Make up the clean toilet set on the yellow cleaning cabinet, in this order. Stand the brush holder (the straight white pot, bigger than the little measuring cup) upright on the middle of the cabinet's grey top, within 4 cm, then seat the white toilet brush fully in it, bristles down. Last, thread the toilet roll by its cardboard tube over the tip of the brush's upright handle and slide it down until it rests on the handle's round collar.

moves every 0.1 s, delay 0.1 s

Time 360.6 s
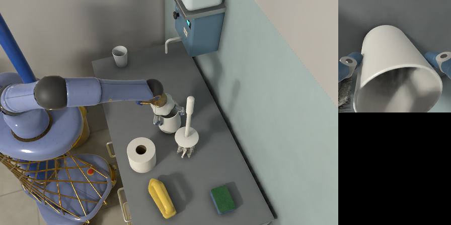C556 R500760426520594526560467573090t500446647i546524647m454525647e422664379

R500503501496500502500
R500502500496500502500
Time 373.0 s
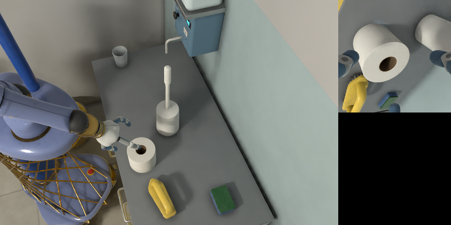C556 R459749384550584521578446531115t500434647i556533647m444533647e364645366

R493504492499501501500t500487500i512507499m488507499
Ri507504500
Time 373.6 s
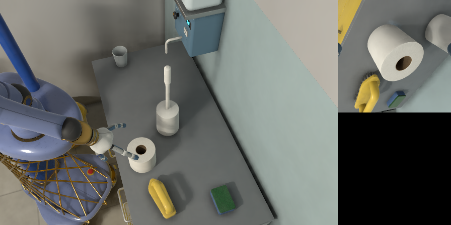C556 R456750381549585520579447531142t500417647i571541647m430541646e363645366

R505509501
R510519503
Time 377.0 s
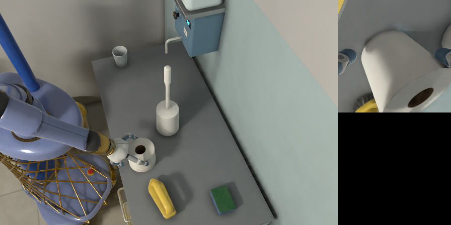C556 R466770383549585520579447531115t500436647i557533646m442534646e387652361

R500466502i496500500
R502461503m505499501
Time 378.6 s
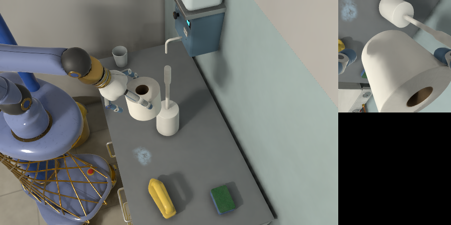C556 R474686396549585519579448531113t500436647i557532647m443532646e362636385

R512457519i489499501m510499502
R516465525
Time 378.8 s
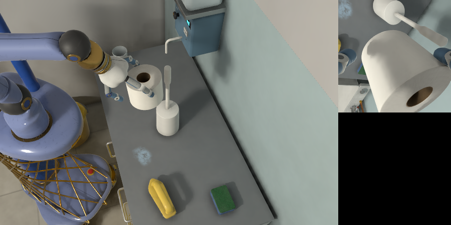C556 R477677399549585519579448531113t500436647i556532647m443532646e365635388

R520477529
R521488531m511499501
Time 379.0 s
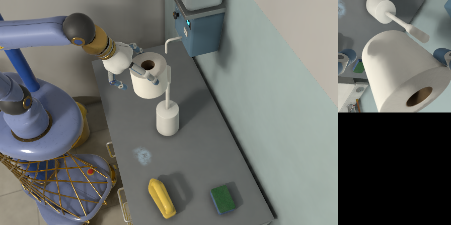C556 R481671406548585519579448531113t500436647i556532647m443532647e371634394

R522494533
R524496534m512499500
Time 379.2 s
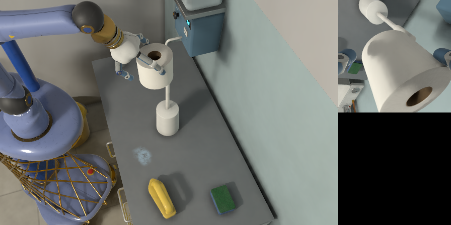C556 R486670413548585519580448531112t500436647i556532647m444532647e376634398

R523499531i489499500
R518502524
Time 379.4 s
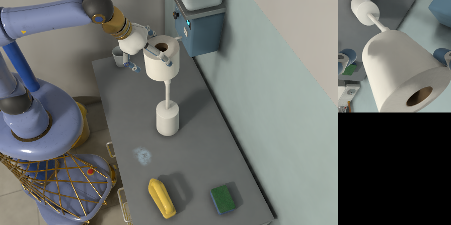C556 R491670420548585519580448531112t500436647i556532647m444532647e382635396

R511501516
R505500507
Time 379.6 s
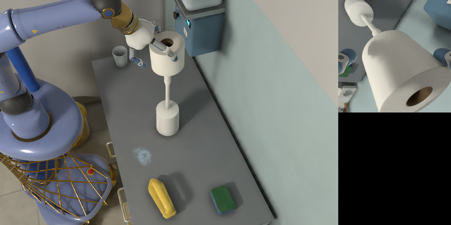C556 R494670424548585519579448531112t500436647i556532646m444532647e386636396

hold
Ri488499501
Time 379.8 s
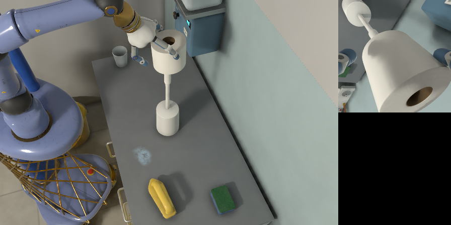C556 R494670424549585519579448531112t500436647i556532646m445531647e386636395

hold
R499501500499500501500
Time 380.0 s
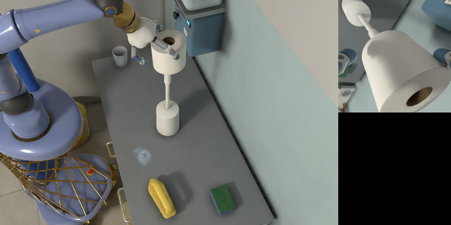C556 R494670424549585520579447531112t500436647i555532646m445531647e386636395

R497506500498500502500m512500501
R496512500497500502500
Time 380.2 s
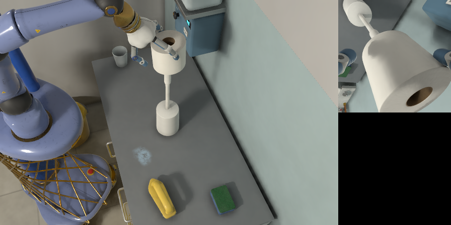C556 R494672424547586518580449532111t500436647i555532646m445532647e386636396

R497519499
R498526499500500501500
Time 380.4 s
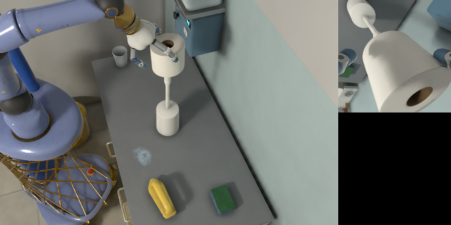C556 R493676424547587517580450533112t500436647i555532646m445533647e385636396

R498530498i488498501m512499500e496499497
R498536498m512498500e496499496
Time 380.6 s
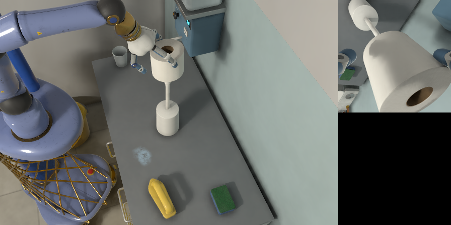C556 R493683424546587517581451532112t500436647i555532646m445533647e384636396

R499542499e499500496
R499546500e502502496
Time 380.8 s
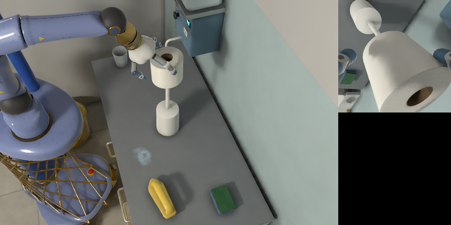C556 R492692424546587517581451532111t500436647i555532647m445532646e384636395

R499549499e504503495
R498550498e507503493
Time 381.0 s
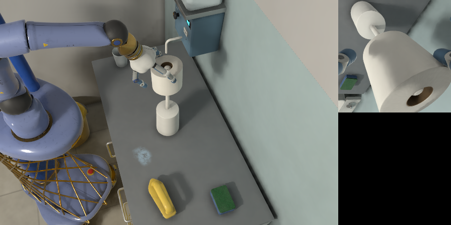C556 R492703423546587517581451533111t500436647i555532647m445532646e385636394

R498549500e511504493
R499548501m511498501e514506494
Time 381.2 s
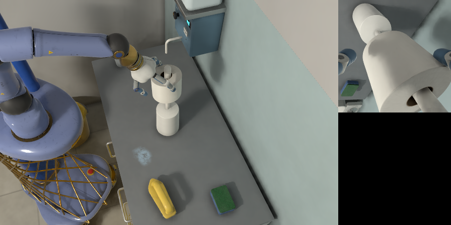C556 R492715423546587517581451532111t500436647i555532647m445532646e388637392

R499545502e516506496
R499539501e515506497
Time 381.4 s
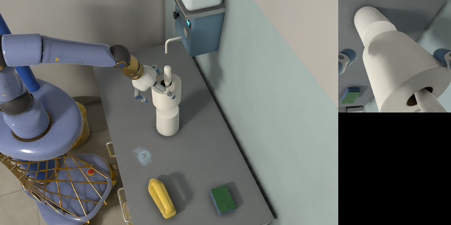C556 R492725424546587517581451533111t500436647i555532647m445532646e392639391

R499528501e512505499
R499519501e508503500
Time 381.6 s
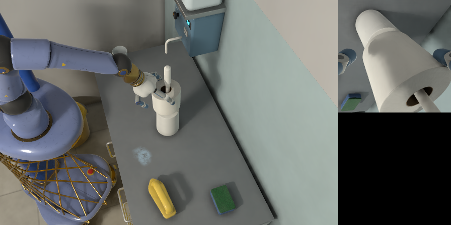C556 R492732424546587517581451532111t500436647i555532647m445532647e394640390

R499515500e507502500
R500510499t500495500i493501501m506500501e505502500
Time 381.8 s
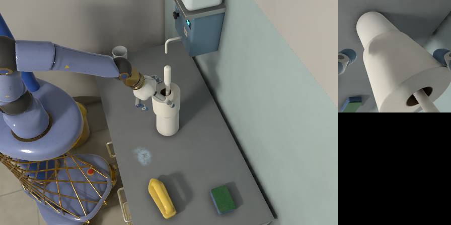C556 R492735424546587517581451532111t500436647i555532647m445532647e396641390

R500504499t500489500i499505502m500504502e502501500
Ri503506502m495506502
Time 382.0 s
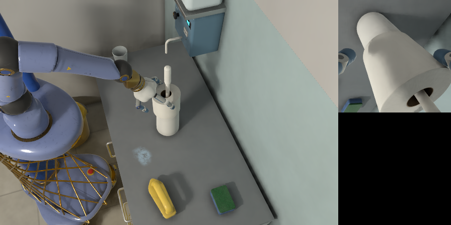C556 R491736424546587517581451532117t500432647i556534647m444534647e396641390

Rt500492500i505505502m494506502
Rt500496500i506504501m494504501
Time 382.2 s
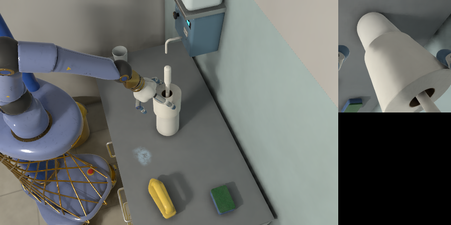C556 R492737424546587517581451532128t500425647i558538648m440538648e396641390

Ri507501499m494501499
Ri506499498m496499498
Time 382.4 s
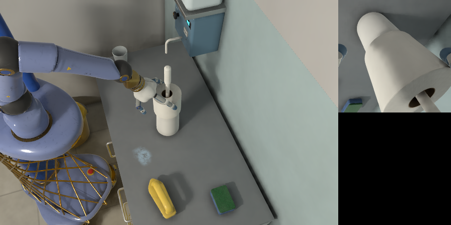C556 R492736424546587517581451532134t500423647i562540649m437540649e397641390

Rm497499498
hold
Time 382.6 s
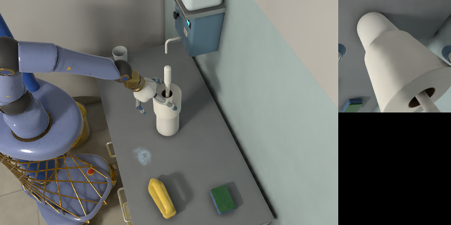C556 R492736424546587517581451532136t500423647i566539647m435538647e397641390

hold
R494488498t500496500i504502500m495502500
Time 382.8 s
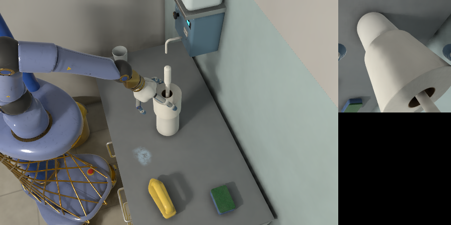C556 R492736424546587517581451532137t500423647i566538647m434539647e397641390

R487475495t500498500i502501500m497501500
R477470489t500496500i504502500m496502500
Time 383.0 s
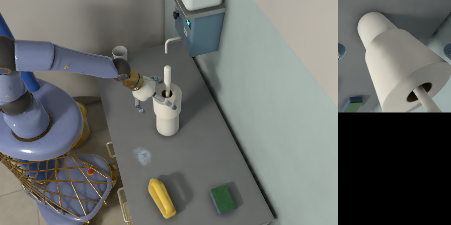C556 R489731423546587517581451532142t500420647i569540647m430540647e391639391

R470471485500500500500
R469476485
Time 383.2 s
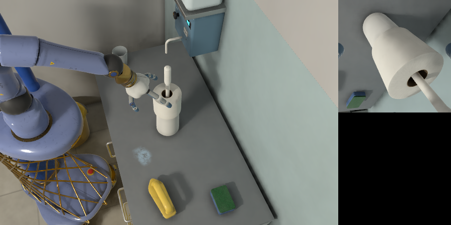C556 R482724420547587517581450532142t500419647i571541647m429541646e381635393

R472482487e465495502
R475485488e470501483
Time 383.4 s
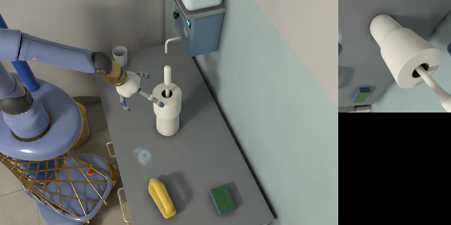C556 R476720417547587517581450532142t500418647i571541647m429541647e373634394

R475485488e471505474
R475485489
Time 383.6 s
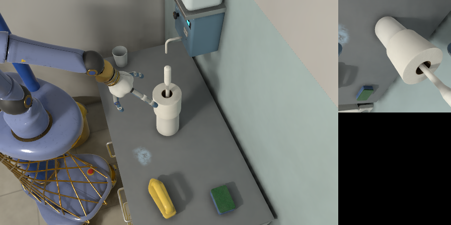C556 R470717415547587517581450532142t500418647i571541647m429541647e366635389

R482488493
R492494497
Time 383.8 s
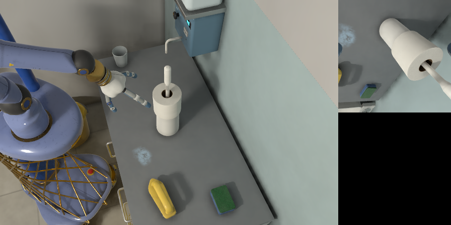C556 R466714413547587517581450532142t500418647i571541647m429541647e361636385

hold
hold
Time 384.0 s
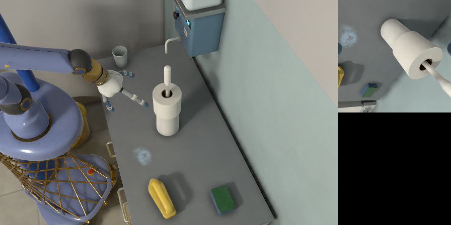C556 R466714413546587517581451532142t500418647i571541647m429541647e361636385

hold
hold
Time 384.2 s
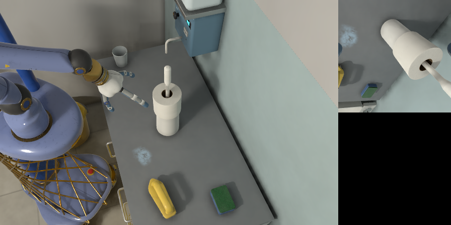C556 R466714413546587517581451532142t500418647i571541647m429541647e361636385

hold
hold
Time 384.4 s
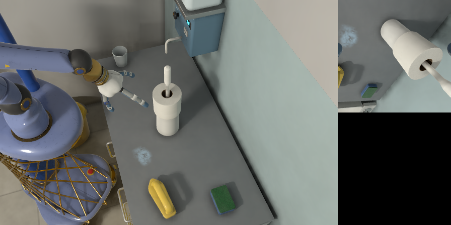C556 R466714413546587517581451532142t500418647i571541647m429541647e361636385

hold
hold
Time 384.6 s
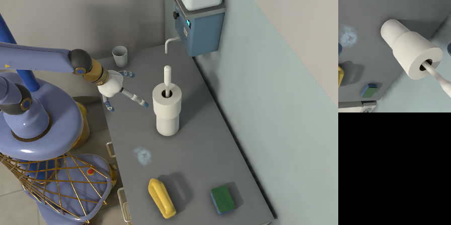C556 R466714413546587517581451532142t500418647i571541647m429541647e361636385

hold
hold
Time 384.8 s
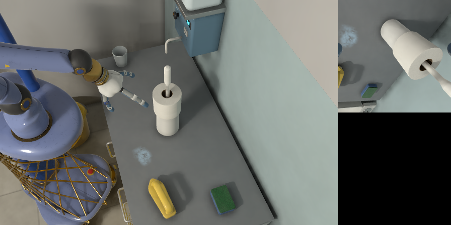C556 R466714413546587517581451532142t500418647i571541647m429541647e361636385

done
